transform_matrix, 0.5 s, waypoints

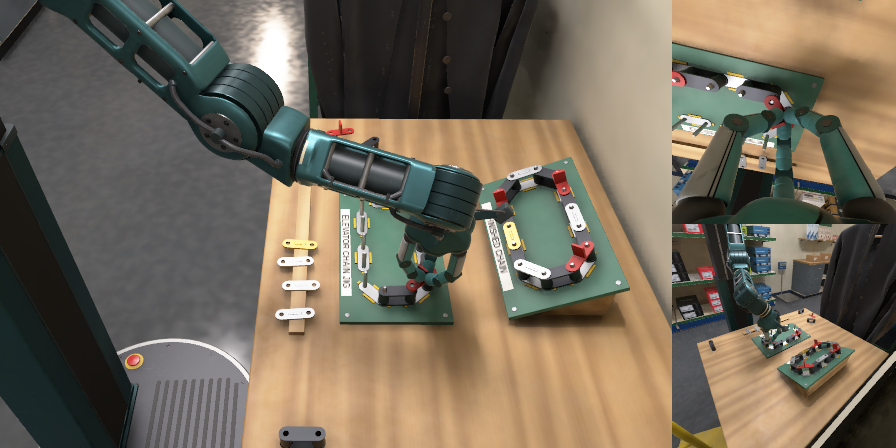R 567 -104 69, -5 7 -100, -36 -93 -5, 1, tips 0 -10 152, 7 4 152, -7 4 152. Base. Camera 398 -681 752, 4 71 -70, 100 -5 1
matrix: 0.931 -0.363 -0.051 0.567 -0.359 -0.931 0.070 -0.104 -0.073 -0.047 -0.996 0.069; gripper: 0.001; thumb: 0.000 -0.010 0.152; index: 0.007 0.004 0.152; middle: -0.007 0.004 0.152
base: 0.000 0.000 0.000

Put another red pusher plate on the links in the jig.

matrix: 0.931 -0.361 -0.049 0.567 -0.357 -0.931 0.071 -0.105 -0.072 -0.048 -0.996 0.065; gripper: 0.000; thumb: -0.001 -0.001 0.148; index: 0.002 0.000 0.149; middle: 0.002 -0.006 0.146
